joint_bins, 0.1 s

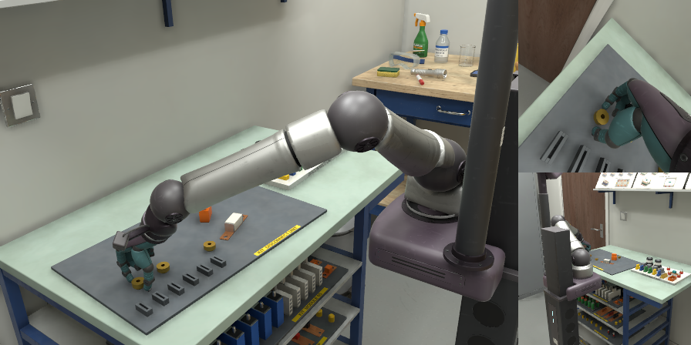R joints -81 59 -44 69 9 40 55, 484 501 24, 0 0 -100, 100 1 0, 22, tips 15 22 124, 15 72 125, 6 44 74, -10 41 66, -21 38 59. Torso joints 657. Base. Camera -256 1037 654, 56 -72 -41, -80 -60 -4

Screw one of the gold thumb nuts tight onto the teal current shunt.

128 128 128 128 128 128 128 40 128 129 128 128 128 128 128 128 128 128 128 128 128 128 128 128 128 128 128
